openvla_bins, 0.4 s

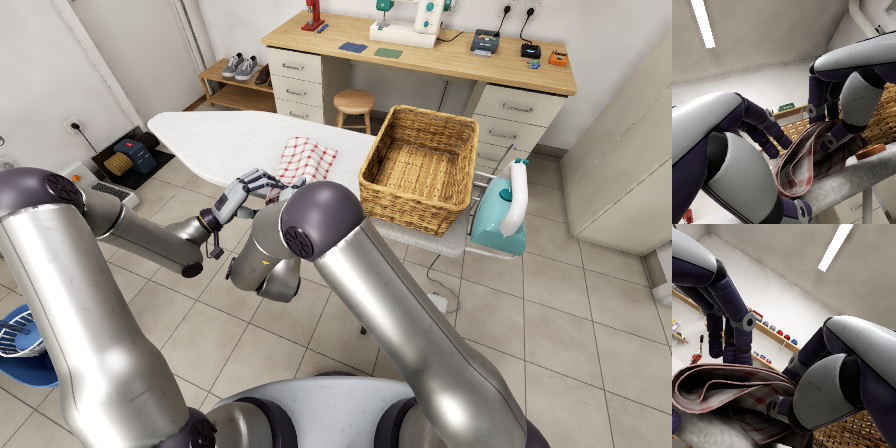R -91 -83 703, 15 -42 89, 7 -90 -44, 1, tips 17 40 138, 23 57 139, 5 57 138, -12 54 134. L -162 -70 724, 77 -10 63, -28 84 47, 59, tips 17 -14 137, 26 -89 138, 5 -89 138, -15 -90 134. Camera 1436, 0 -61 -79

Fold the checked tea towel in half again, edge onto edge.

128 128 128 128 128 128 0 128 128 128 128 128 128 128 128 128 128 128 128 126 122 122 128 128 128 97 128 124 128 127 134 128 128 134 128 128 134 128
